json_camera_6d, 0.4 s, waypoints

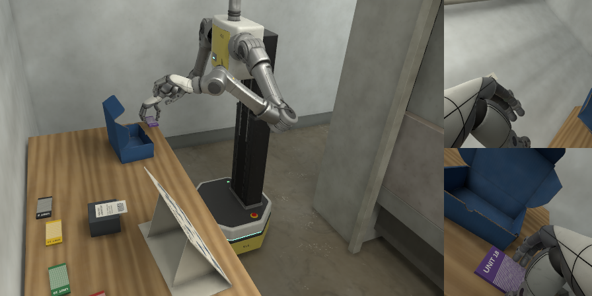R -405 -161 2097, -7 87 49, -91 14 -38, 49, tips 13 16 134, 25 81 136, 7 82 135, -12 78 131. L -234 -203 1461, -67 58 47, 72 66 22, 34, tips 15 -26 134, 25 -76 136, 6 -76 135, -11 -76 131. Base. Camera 1009, 5 -86 -50
{"right": {"position": [-0.405, -0.161, 2.097], "rotation": [0.399, 0.476, -0.784, -0.914, 0.143, -0.379], "gripper": 0.049, "thumb": [0.013, 0.016, 0.134], "index": [0.025, 0.081, 0.136], "middle": [0.007, 0.082, 0.135], "ring": [-0.012, 0.078, 0.131]}, "left": {"position": [-0.234, -0.203, 1.461], "rotation": [0.183, -0.485, 0.855, 0.721, 0.657, 0.218], "gripper": 0.034, "thumb": [0.015, -0.026, 0.134], "index": [0.025, -0.076, 0.136], "middle": [0.006, -0.076, 0.135], "ring": [-0.011, -0.076, 0.131]}, "base": [0.000, 0.000, 0.000]}

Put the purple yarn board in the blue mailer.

{"right": {"position": [-0.405, -0.181, 2.069], "rotation": [0.413, 0.475, -0.777, -0.908, 0.158, -0.387], "gripper": 0.021, "thumb": [0.013, 0.036, 0.131], "index": [0.024, 0.070, 0.134], "middle": [0.006, 0.075, 0.133], "ring": [-0.012, 0.076, 0.131]}, "left": {"position": [-0.234, -0.203, 1.461], "rotation": [0.183, -0.485, 0.855, 0.722, 0.657, 0.218], "gripper": 0.034, "thumb": [0.015, -0.027, 0.134], "index": [0.025, -0.076, 0.136], "middle": [0.006, -0.076, 0.135], "ring": [-0.011, -0.076, 0.131]}, "base": [0.000, 0.000, 0.000]}
